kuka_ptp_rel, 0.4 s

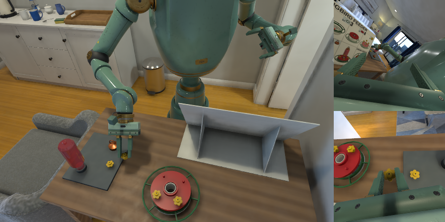R joints -1 46 -16 106 27 -65 -113, 462 -410 91, 65 -20 -73, -28 -96 2, 27. L joints -42 22 30 132 -78 93 -80, 206 221 306, 30 -95 8, -80 -20 57, 110. Torso joints 427. Base. Camera 925 -321 715, -71 13 -69, 23 97 -6

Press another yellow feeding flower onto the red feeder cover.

R: PTP_REL {A1 13.70, A2 -5.16, A3 -10.73, A4 -3.77, A5 4.19, A6 -1.82, A7 -8.88}
R: GRIP(19.1)
